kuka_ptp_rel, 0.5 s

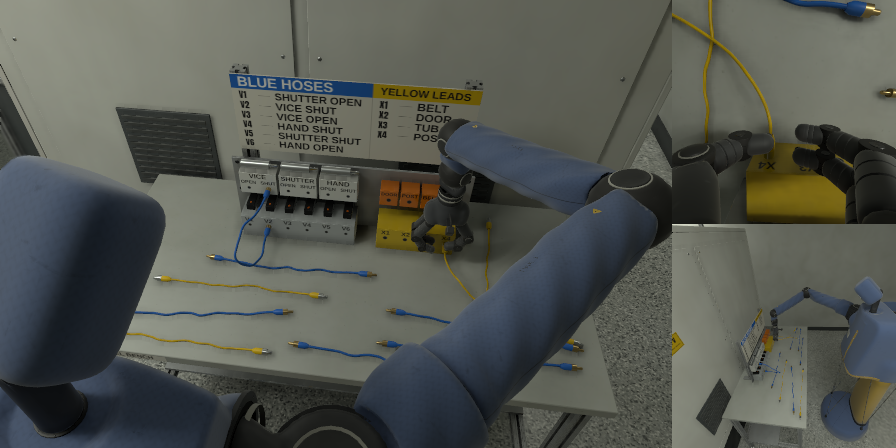R joints 100 46 -118 86 -70 8 40, 843 -415 70, 1 0 -100, -1 100 0, 22, tips 0 -23 159, 15 22 160, -15 21 160. Torso joints 767. Base. Camera -105 -270 1073, 70 10 -71, 14 -99 0

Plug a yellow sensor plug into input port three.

PTP_REL {A1 -2.09, A2 -1.79, A3 5.21, A4 10.92, A5 -3.13, A6 -4.29, A7 46.10}
GRIP(22.5)
SET_torso({t1 -3.2})
